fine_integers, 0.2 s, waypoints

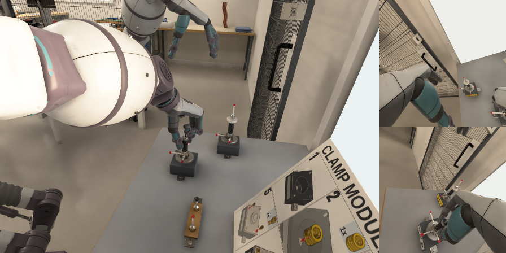R 713 -157 112, 0 0 -100, 93 38 0, 10, tips 16 36 154, 29 79 156, 9 56 88. L 774 14 335, 0 0 -100, -100 0 0, 119, tips 21 14 152, 30 -130 154, 6 -130 154. Base. Camera 582 -694 496, 22 83 -52, 97 -24 3
71314,-15717,11168,17541,26044,-38,1023,1637,3642,15351,2917,7853,15563,890,5557,8804,77412,1396,33457,22217,-22207,-6,11900,2140,1353,15194,2992,-12959,15360,581,-13011,15448,0,0,0

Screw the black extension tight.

71341,-15707,11147,17543,26044,-46,0,537,4542,15251,4017,6953,15463,889,5554,8811,77418,1402,33452,22217,-22205,-7,11900,2140,1353,15194,2992,-12959,15360,581,-13011,15448,2,16,1
